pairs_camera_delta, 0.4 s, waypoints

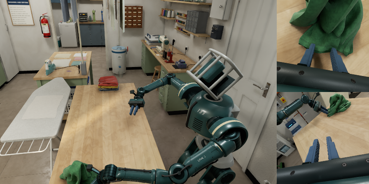R -39 149 1321, -28 71 -65, -90 3 43, 20. L -236 488 987, -52 57 63, 51 -38 77, 40. Base. Camera 1790, 2 -89 -46

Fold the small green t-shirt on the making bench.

R: position x=+0 y=+0 z=+0 | L: position x=-3 y=+3 z=+3 | base forward=+0 left=+0 turn_left=+0.0
